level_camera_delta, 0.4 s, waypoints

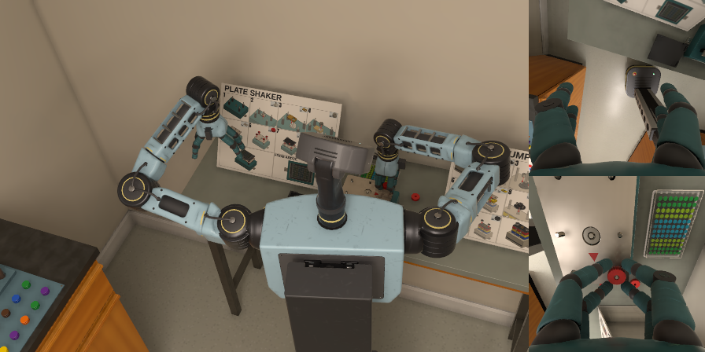R 192 1536 1281, 0 100 0, 37 0 93, 11, tips 19 -13 131, 19 14 131, -19 13 131, -19 -14 131. L -293 1294 1254, 0 100 0, 99 0 -12, 112, tips 19 66 131, 19 -66 131, -19 -66 131, -19 66 131. Base. Camera 1638, -9 75 66, 99 12 0

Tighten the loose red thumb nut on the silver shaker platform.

R500500500500384500499t500500500i500499500m500501500r500499500 L500500500500500500500 B500500500
